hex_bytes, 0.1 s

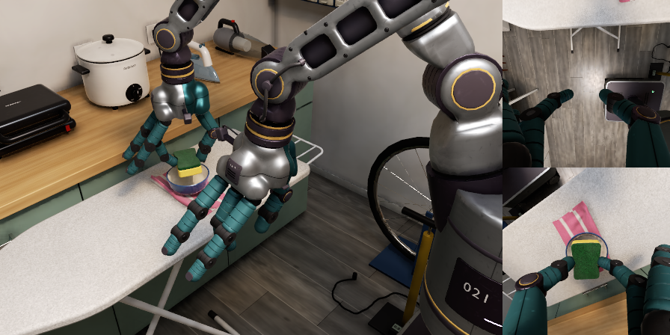R -197 711 1117, -1 100 0, -96 -1 -28, 50, tips 0 -40 232, 37 155 215, 0 38 235, -37 158 212. L -23 643 722, -18 98 4, 72 10 69, 59, tips 0 45 232, 37 -164 206, 0 -42 235, -37 -165 206. Camera 1709, -1 56 83, 100 2 0

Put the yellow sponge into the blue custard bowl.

805801866800800800D488008008008008008008008008008008008007FA8027FB800800800B4F800800800800800800800800800800800800
